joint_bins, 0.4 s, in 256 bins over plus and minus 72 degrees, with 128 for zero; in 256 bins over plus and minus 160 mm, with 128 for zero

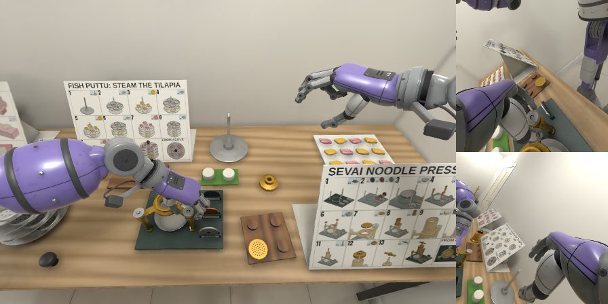R joints 33 59 -10 119 90 -52 -19, 449 -183 362, 32 39 -86, 56 66 50, 60, tips 15 10 124, 24 85 125, 7 85 125, -10 40 66. L joints 64 54 -79 111 89 -53 -47, 336 105 124, 0 2 -100, 6 100 2, 38, tips 15 -20 124, 24 -73 125, 6 -74 125, -10 -41 63. Torso joints 527. Base. Head 0 48. Camera 97 0 622, 67 0 -74, 0 -100 0

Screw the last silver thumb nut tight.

128 128 128 128 128 128 128 158 128 128 128 128 128 128 128 128 128 128 128 128 86 128 162 155 45 118 236 101 128 128 128 128 128 128 128 128 128 128 128 129 128 128 128 128 128 128
